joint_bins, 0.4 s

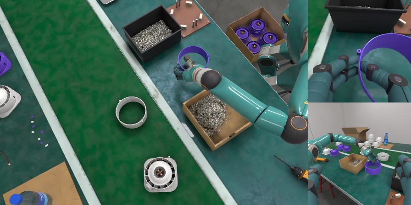R joints 57 52 22 139 113 -65 87, 353 -95 352, 13 99 -10, 99 -14 -1, 126, tips 0 -75 146, 12 74 147, -12 74 147. L joints 27 97 -3 114 -75 37 -108, 536 312 96, 53 -49 -70, -68 -73 0, 0, tips 0 7 143, 12 -7 145, -12 -7 145. Torso joints 355. Camera 446 873 1146, 15 -34 -93, -97 -23 -7

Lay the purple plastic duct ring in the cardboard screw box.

128 128 128 128 128 128 128 255 128 128 128 128 128 128 128 128 128 115 139 158 126 145 139 128 0 128 128 128 128 128 128 128 128 128 128
